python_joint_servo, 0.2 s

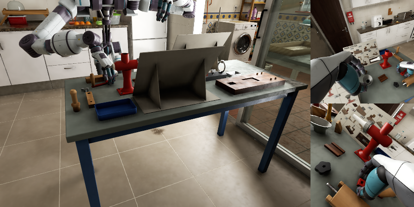R joints 63 47 -50 120 33 -73 42, 664 -143 802, 0 0 -100, 96 27 0, 35, tips 21 30 153, 34 86 155, 9 86 155. L joints 85 73 -36 136 76 -77 65, 574 230 1132, 0 -34 -94, -100 0 0, 30, tips 21 -33 153, 34 -83 155, 9 -83 155. Torso joints 429. Base. Camera 1776 -312 1230, -81 35 -47, 39 92 1
right.servo_j([1.098, 0.822, -0.881, 2.089, 0.569, -1.268, 0.734])
right.gripper.move(0.035)
right.move_thumb(0.021, 0.030, 0.153)
right.move_index(0.034, 0.086, 0.155)
right.move_middle(0.009, 0.086, 0.155)
left.servo_j([1.480, 1.274, -0.635, 2.371, 1.324, -1.347, 1.135])
left.gripper.move(0.030)
left.move_thumb(0.021, -0.033, 0.153)
left.move_index(0.034, -0.083, 0.155)
left.move_middle(0.009, -0.083, 0.155)
torso.move(0.429)
base.move(0.000, 0.000, 0.000)

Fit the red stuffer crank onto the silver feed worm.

right.gripper.move(0.027)
right.move_thumb(0.022, 0.034, 0.153)
right.move_index(0.034, 0.081, 0.155)
right.move_middle(0.009, 0.081, 0.155)
left.move_index(0.033, -0.084, 0.155)
